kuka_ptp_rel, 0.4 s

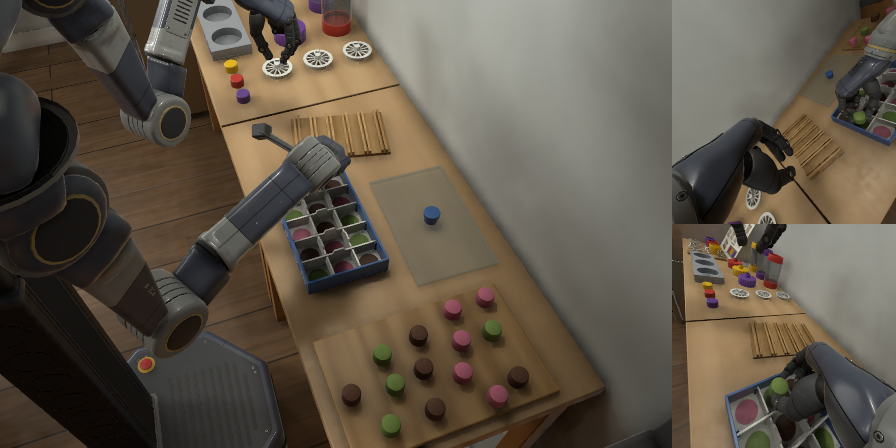R joints -39 16 7 80 26 -60 -13, 410 140 62, -19 28 -94, 70 71 7, 12, tips 15 28 124, 15 67 125, 6 43 71, -10 41 63, -21 39 57. L joints 19 19 22 117 27 -112 -45, 399 325 211, 0 0 -100, -94 33 0, 13, tips 15 -33 124, 24 -61 126, 6 -61 126, -10 -40 66, -22 -39 59. Torso joints 727. Base. Camera 249 -578 852, 18 59 -79, 96 -29 0

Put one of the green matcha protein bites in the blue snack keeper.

R: PTP_REL {A1 0.14, A2 -0.58, A3 -0.13, A4 -3.82, A5 1.36, A6 3.92, A7 -2.35}
R: GRIP(0.0)
L: GRIP(13.2)
